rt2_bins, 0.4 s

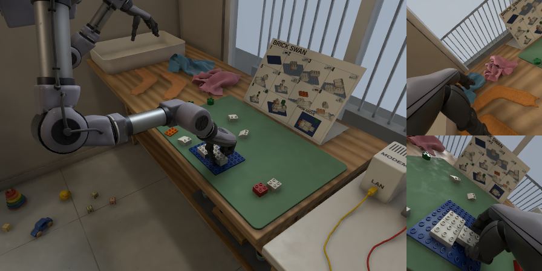R 342 -373 41, 0 1 -100, 100 0 0, 26, tips 15 25 124, 22 66 125, 5 66 125, -12 43 56, -28 40 51. L 414 279 262, 0 0 -100, -100 0 0, 96, tips 15 12 123, 26 -105 124, 5 -106 125, -16 -106 122, -40 -102 103. Base. Camera -88 -905 631, 46 66 -60, 82 -57 -1

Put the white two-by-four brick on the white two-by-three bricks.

0 128 129 124 128 128 128 225 127 115 132 129 134 130 128 134 130 128 128 128 128 128 128 128 128 128 128 128 128 0 128 128 128 128 128 128 128 128 128 128 128 128 128 128 128 128 128 128
